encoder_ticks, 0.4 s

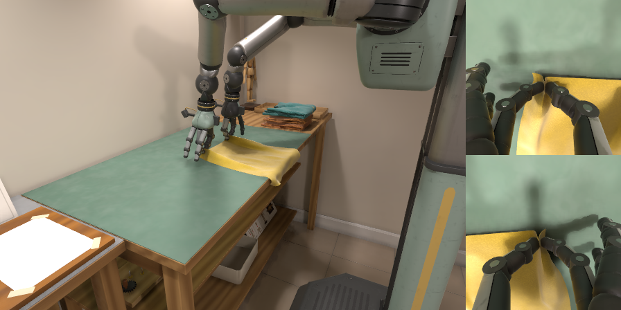R joints 98 11 -128 79 -53 8 -110, 607 -89 855, 10 0 -99, 0 -100 0, 0, tips 0 -13 144, 23 78 145, 0 3 146, -23 78 145. L joints 97 12 -127 79 -54 7 -111, 607 91 856, 11 0 -99, 0 -100 0, 0, tips 0 11 146, 23 -77 146, 0 -5 147, -23 -78 145. Torso joints 772. Base. Camera 42 884 1207, 46 -81 -36, -87 -49 -1
3158,2174,590,2948,1448,2141,799,0,0,-13,144,23,78,145,0,3,146,-23,78,145,3155,2182,602,2952,1438,2129,790,0,0,11,146,23,-77,146,0,-5,147,-23,-78,145,772,0,0,2048

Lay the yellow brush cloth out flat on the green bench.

3153,2166,584,2909,1452,2161,776,0,0,15,128,23,78,145,0,-36,114,-23,78,145,3146,2161,599,2902,1439,2151,772,0,0,-7,138,23,-77,146,0,18,134,-23,-78,146,772,0,0,2048
